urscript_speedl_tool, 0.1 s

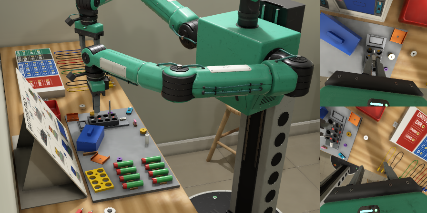R -258 705 1802, 0 100 0, -83 0 56, 60. L -208 834 1568, 0 100 0, -31 0 95, 12. Camera 1767, 1 46 89, 100 -3 0

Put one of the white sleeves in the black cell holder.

speedl(in_tool([0.000, 0.000, 0.000, 0.00, 0.00, 0.00]), a=5) # right
rq_move(116) # right
speedl(in_tool([0.000, 0.000, 0.027, 0.00, 0.00, 0.00]), a=5) # left
rq_move(255) # left
